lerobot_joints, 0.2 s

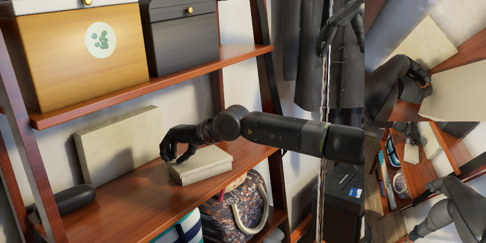R joints 12 142 56 107 -44 88 -126, 258 -159 274, 0 0 -100, 100 0 0, 96, tips 15 -12 123, 21 106 124, 4 106 125, -13 107 122, -28 104 102. L joints 109 7 -102 41 107 -30 -4, 754 -20 59, 40 -21 -89, -71 55 -44, 6, tips 16 -37 124, 21 -58 125, 4 -58 125, -13 -59 122, -28 -61 109. Torso joints 256. Camera 698 806 466, 3 -94 -34, -99 0 -11
{"right_j1.pos": 12.3, "right_j2.pos": 142.3, "right_j3.pos": 56.4, "right_j4.pos": 107.0, "right_j5.pos": -44.4, "right_j6.pos": 88.1, "right_j7.pos": -125.9, "right_grip.pos": 100, "right_thumb_x.pos": 14.9, "right_thumb_y.pos": -11.9, "right_thumb_z.pos": 123.1, "right_index_x.pos": 21.1, "right_index_y.pos": 105.6, "right_index_z.pos": 124.2, "right_middle_x.pos": 3.9, "right_middle_y.pos": 106.2, "right_middle_z.pos": 125.3, "right_ring_x.pos": -12.6, "right_ring_y.pos": 106.7, "right_ring_z.pos": 121.6, "right_little_x.pos": -28.1, "right_little_y.pos": 104.3, "right_little_z.pos": 102.2, "left_j1.pos": 108.8, "left_j2.pos": 6.7, "left_j3.pos": -102.3, "left_j4.pos": 41.5, "left_j5.pos": 106.9, "left_j6.pos": -30.4, "left_j7.pos": -4.1, "left_grip.pos": 6, "left_thumb_x.pos": 15.6, "left_thumb_y.pos": -37.1, "left_thumb_z.pos": 123.7, "left_index_x.pos": 21.0, "left_index_y.pos": -58.2, "left_index_z.pos": 125.3, "left_middle_x.pos": 4.3, "left_middle_y.pos": -58.1, "left_middle_z.pos": 124.7, "left_ring_x.pos": -12.6, "left_ring_y.pos": -59.0, "left_ring_z.pos": 121.7, "left_little_x.pos": -28.1, "left_little_y.pos": -60.6, "left_little_z.pos": 109.2, "t1.pos": 255.7}

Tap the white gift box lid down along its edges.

{"right_j1.pos": 12.2, "right_j2.pos": 142.3, "right_j3.pos": 56.3, "right_j4.pos": 106.9, "right_j5.pos": -44.4, "right_j6.pos": 88.1, "right_j7.pos": -125.9, "right_grip.pos": 100, "right_thumb_x.pos": 14.9, "right_thumb_y.pos": -11.9, "right_thumb_z.pos": 123.1, "right_index_x.pos": 21.1, "right_index_y.pos": 105.6, "right_index_z.pos": 124.3, "right_middle_x.pos": 3.9, "right_middle_y.pos": 106.2, "right_middle_z.pos": 125.3, "right_ring_x.pos": -12.6, "right_ring_y.pos": 106.7, "right_ring_z.pos": 121.6, "right_little_x.pos": -28.2, "right_little_y.pos": 104.3, "right_little_z.pos": 102.2, "left_j1.pos": 108.6, "left_j2.pos": 6.8, "left_j3.pos": -102.5, "left_j4.pos": 41.7, "left_j5.pos": 106.6, "left_j6.pos": -30.3, "left_j7.pos": -3.9, "left_grip.pos": 8, "left_thumb_x.pos": 15.1, "left_thumb_y.pos": -35.7, "left_thumb_z.pos": 124.3, "left_index_x.pos": 21.0, "left_index_y.pos": -58.3, "left_index_z.pos": 125.3, "left_middle_x.pos": 4.4, "left_middle_y.pos": -58.2, "left_middle_z.pos": 124.7, "left_ring_x.pos": -12.6, "left_ring_y.pos": -58.9, "left_ring_z.pos": 121.7, "left_little_x.pos": -28.0, "left_little_y.pos": -60.6, "left_little_z.pos": 109.2, "t1.pos": 255.5}
